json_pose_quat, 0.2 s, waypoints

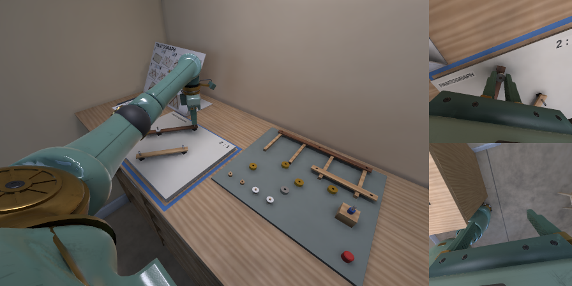R 381 -469 1098, 0 0 -100, 0 -100 0, 110. L 559 554 918, 0 0 -100, -56 -83 0, 18. Base. Camera 159 59 1310, 56 53 -63, 69 -73 0
{"right": {"position": [0.381, -0.469, 1.098], "rotation": [0.000, -1.000, 0.000, 0.000], "gripper": 0.110}, "left": {"position": [0.559, 0.554, 0.918], "rotation": [0.001, -0.957, 0.291, 0.001], "gripper": 0.018}, "base": [0.000, 0.000, 0.000]}

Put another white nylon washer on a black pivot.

{"left": {"position": [0.559, 0.555, 0.913], "gripper": 0.000}}
